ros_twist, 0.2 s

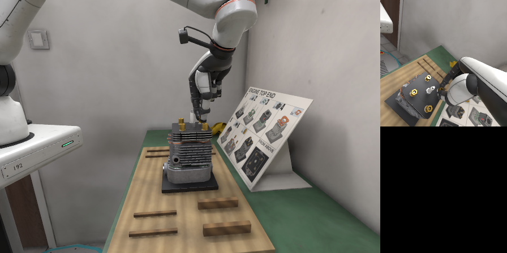R 608 187 1007, -1 -1 -100, -48 88 -1, 0, tips 21 51 176, 24 80 177, 9 62 93, -14 58 82, -31 58 74. Base. Camera 686 -410 1144, -18 94 -28, 98 18 -1

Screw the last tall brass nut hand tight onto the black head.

twist: {linear: {x: 0.005, y: -0.001, z: 0.001}, angular: {x: 0.01, y: -0.01, z: -1.80}}
gripper: {position: 0.001}
thumb: {thumb_x: -0.002, thumb_y: -0.005, thumb_z: 0.003}
index: {index_x: -0.001, index_y: 0.006, index_z: 0.003}
middle: {middle_x: 0.000, middle_y: 0.003, middle_z: -0.006}
ring: {ring_x: -0.002, ring_y: 0.005, ring_z: -0.004}
little: {little_x: -0.001, little_y: 0.002, little_z: -0.005}
cmd_vel: {linear: {x: 0.000, y: 0.000}, angular: {z: 0.00}}
